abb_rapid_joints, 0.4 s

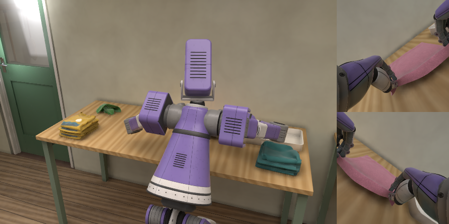R joints 96 37 -81 130 19 -92 83, 496 -50 64, 23 1 -97, 97 4 23, 0, tips 17 42 122, 21 57 125, 4 56 124, -12 52 122. L joints 68 49 -49 134 20 -83 60, 501 146 65, 23 -1 -97, -97 5 -23, 0, tips 17 -41 123, 20 -57 126, 4 -55 125, -13 -51 122. Torso joints 354. Base. Camera -1086 -351 879, 85 35 -39, 38 -93 -1
T_ROB_R: MoveAbsJ [95.7,37.4,-81.4,129.7,19.0,-92.1,82.5], vmax, fine, tool0;
T_ROB_R: g_MoveTo 0.0;
T_ROB_R: Set_thumb [16.6,41.8,122.2];
T_ROB_R: Set_index [21.1,57.4,125.1];
T_ROB_R: Set_middle [4.2,55.9,124.5];
T_ROB_R: Set_ring [-12.5,52.5,121.6];
T_ROB_L: MoveAbsJ [68.5,49.4,-48.7,133.6,19.6,-83.4,59.5], vmax, fine, tool0;
T_ROB_L: g_MoveTo 0.0;
T_ROB_L: Set_thumb [16.8,-41.1,122.8];
T_ROB_L: Set_index [20.4,-57.2,125.5];
T_ROB_L: Set_middle [4.3,-54.6,124.8];
T_ROB_L: Set_ring [-12.7,-50.6,121.8];
Set_torso [354.0];
Set_base [0.0,0.0,0.0];

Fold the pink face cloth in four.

T_ROB_R: MoveAbsJ [95.8,35.5,-83.1,134.5,16.8,-98.1,85.3], vmax, fine, tool0;
T_ROB_R: Set_thumb [17.3,53.9,117.4];
T_ROB_R: Set_index [20.3,46.7,121.1];
T_ROB_R: Set_middle [4.3,52.4,122.8];
T_ROB_R: Set_ring [-12.5,51.5,121.6];
T_ROB_L: MoveAbsJ [65.2,53.6,-47.5,140.1,17.8,-84.2,62.0], vmax, fine, tool0;
T_ROB_L: Set_thumb [17.0,-54.6,117.8];
T_ROB_L: Set_index [19.9,-45.9,121.3];
T_ROB_L: Set_middle [4.6,-50.7,123.2];
T_ROB_L: Set_ring [-12.7,-50.8,121.8];
Set_base [-0.2,-0.2,0.0];
